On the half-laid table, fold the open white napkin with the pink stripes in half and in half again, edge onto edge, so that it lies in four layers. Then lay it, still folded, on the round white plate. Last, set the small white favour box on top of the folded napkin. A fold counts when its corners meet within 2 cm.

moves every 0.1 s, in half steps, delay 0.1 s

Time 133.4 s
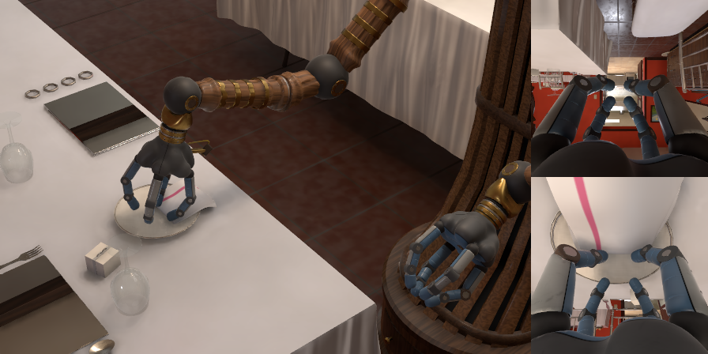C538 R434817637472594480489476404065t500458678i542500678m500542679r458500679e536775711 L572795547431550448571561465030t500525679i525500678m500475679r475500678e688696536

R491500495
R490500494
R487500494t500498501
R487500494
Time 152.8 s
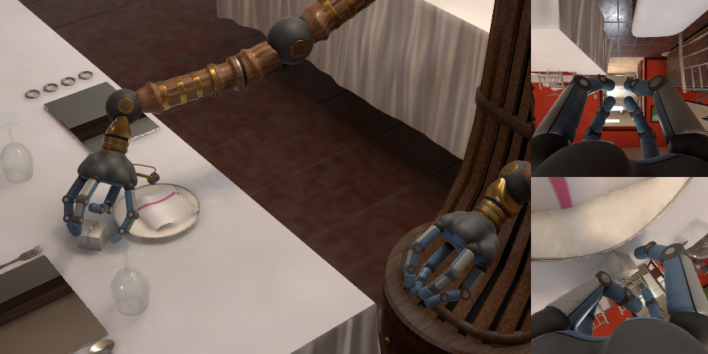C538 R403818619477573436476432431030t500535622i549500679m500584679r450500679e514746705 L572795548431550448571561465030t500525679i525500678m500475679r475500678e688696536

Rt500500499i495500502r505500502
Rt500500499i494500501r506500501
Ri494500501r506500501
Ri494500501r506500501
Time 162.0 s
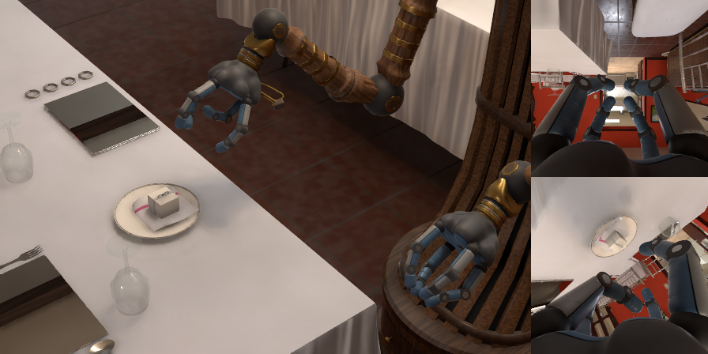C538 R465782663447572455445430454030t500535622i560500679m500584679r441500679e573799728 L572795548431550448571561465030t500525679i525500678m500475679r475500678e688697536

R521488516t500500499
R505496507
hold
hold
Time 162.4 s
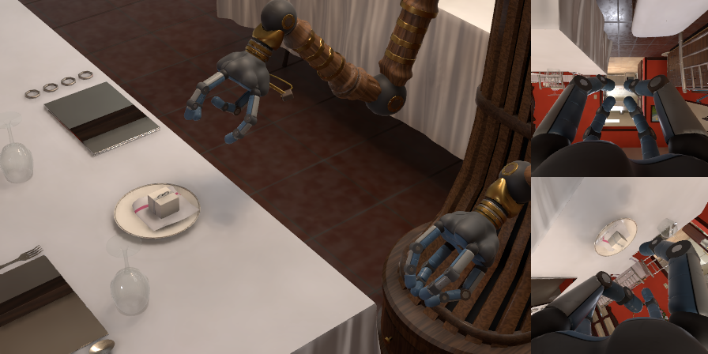C538 R468779665447572455445431453030t500535622i560500679m500584679r441500679e575800729 L572795547431550448571561465030t500525679i525500678m500475679r475500678e688697536

Rt500500502
Rt500500501
Rt500500499
hold
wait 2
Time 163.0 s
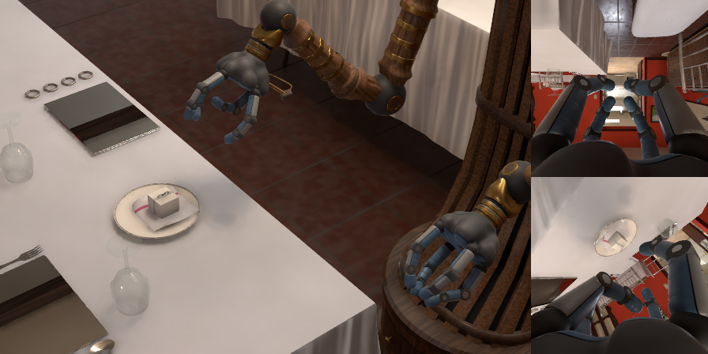C538 R468779665447572455445431453030t500535621i560500679m500584679r441500679e574800729 L572795548431550448571561465030t500525679i525500678m500475679r475500678e688697536

hold
Rt500500502
Rt500500501
hold
hold
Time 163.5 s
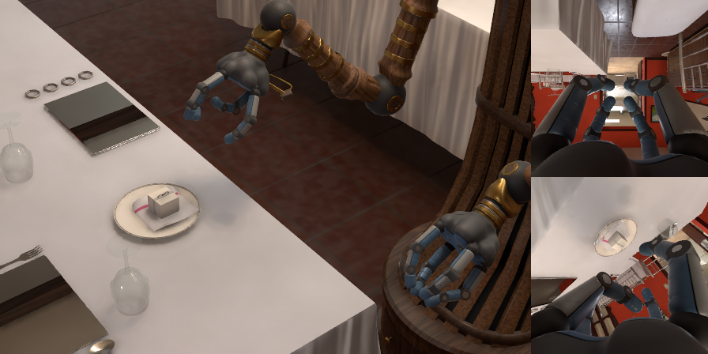C538 R468779665447572455445431453030t500535623i560500679m500584679r441500679e574800729 L572795548431550448571561465030t500525679i525500678m500475679r475500678e688697536

hold
hold
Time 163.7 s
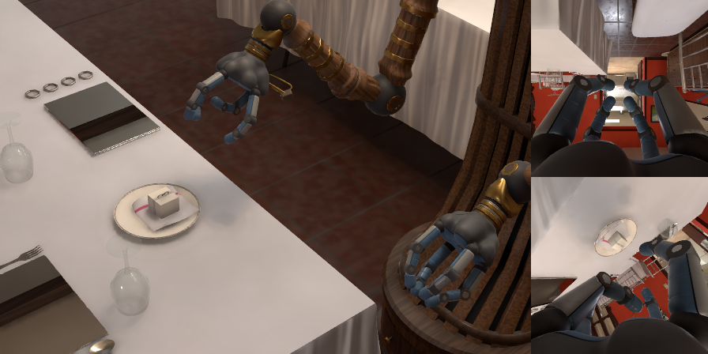C538 R468779665447572455445431453030t500535622i560500679m500584679r441500679e574800729 L572795548431550448571561465030t500525679i525500678m500475679r475500678e688697536

hold
Rt500500501
hold
Rt500499499
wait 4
Rt500501501
hold
hold
Rt500500499
hold
hold
hold
Rt500500502
Rt500500501
done
